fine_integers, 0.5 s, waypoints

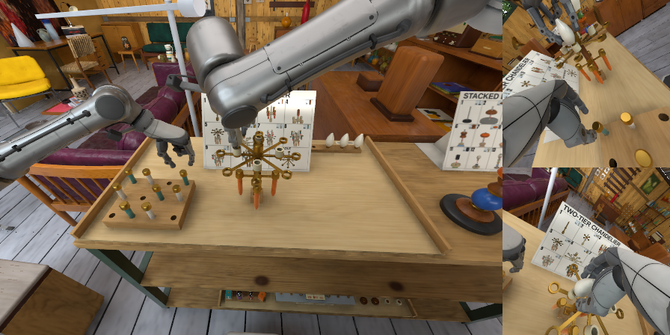R 556 59 1061, 0 -1 -100, 98 -20 0, 40, tips 14 23 134, 26 79 136, 7 79 135, -11 43 69. L 582 245 938, 0 0 -100, -26 97 0, 21, tips 14 -25 135, 16 -78 136, 7 -47 80, -11 -44 71. Base. Camera 139 5 1335, 74 3 -67, 4 -100 0
55569,5935,106103,24247,19869,-120,4000,1395,2252,13424,2577,7889,13590,691,7855,13522,-1062,4348,6932,58216,24492,93824,-4076,31142,13,2129,1428,-2474,13451,1598,-7757,13589,692,-4689,8000,-1068,-4353,7090,0,0,0

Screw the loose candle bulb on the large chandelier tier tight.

55578,6093,106059,11060,29449,-83,3900,1377,2256,13423,2575,7872,13588,691,7899,13535,-1063,4364,7069,58197,24558,93788,-4078,31148,14,2127,1397,-2484,13451,1578,-7709,13586,672,-4697,7946,-1071,-4371,7054,2,6,-2
